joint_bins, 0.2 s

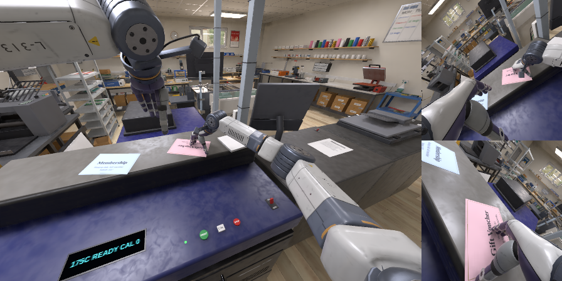R joints 77 31 -66 64 71 -62 3, 740 -183 14, 2 2 -100, 89 45 3, 96, tips 15 -11 123, 21 106 124, 4 106 125, -13 107 122, -28 104 102. L joints 132 14 -95 89 -85 86 -105, 519 -29 287, 0 0 -100, -100 0 0, 96, tips 15 12 123, 21 -106 124, 4 -106 125, -13 -107 122, -28 -104 102. Torso joints 922. Base. Head -20 32. Camera 134 -30 447, 80 -29 -53, -34 -94 0

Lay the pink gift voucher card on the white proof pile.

128 128 129 128 130 127 124 255 128 127 128 128 128 128 128 128 128 128 128 128 128 128 128 128 128 128 128 128 128 128 255 128 128 128 128 128 128 128 128 128 128 128 128 128 128 128 128 128 128 128 128 128
